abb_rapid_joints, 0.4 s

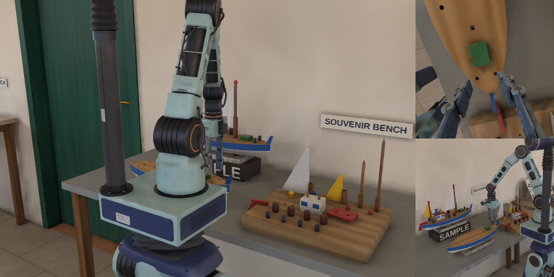R joints -8 22 15 123 -10 36 -60, 399 142 106, 0 0 -100, 100 0 0, 54. Torso joints 445. Base. Camera -812 -680 609, 79 55 -26, 57 -82 -1
MoveAbsJ [-7.6,21.5,15.4,122.9,-9.6,36.4,-60.2], vmax, fine, tool0;
g_MoveTo 53.8;
Set_torso [445.4];
Set_base [0.0,0.0,0.0];

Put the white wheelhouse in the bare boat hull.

MoveAbsJ [6.5,19.0,14.0,125.3,-8.0,36.5,-76.7], vmax, fine, tool0;
g_MoveTo 57.8;
Set_base [-0.1,0.1,0.0];
